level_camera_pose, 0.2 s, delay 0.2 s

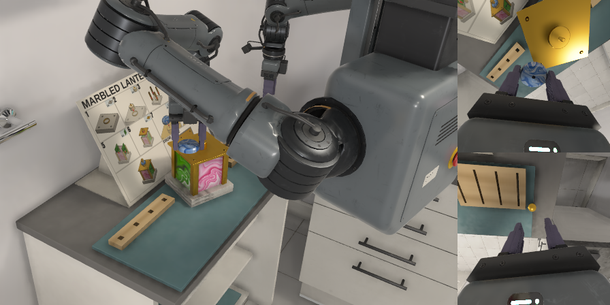R 166 664 1415, 0 100 0, 26 0 97, 44. L -62 629 1033, 0 100 0, 99 0 13, 53. Camera 824, 3 53 85, 100 -6 0
R541666604500600500526500597044 L484657508500600500599500513053

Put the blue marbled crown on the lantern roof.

L490653526500600500599500512043
